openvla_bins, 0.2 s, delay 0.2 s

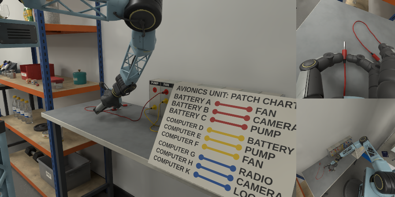R -262 62 1301, -56 50 66, 55 -38 75, 6, tips 0 -18 159, 30 98 175, 0 11 161, -30 94 176. Base. Camera 412, -1 -97 -24

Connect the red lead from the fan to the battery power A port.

128 103 122 127 149 135 0 128 128 128 128 126 129 128 128 128 128 128 128 128 128 128
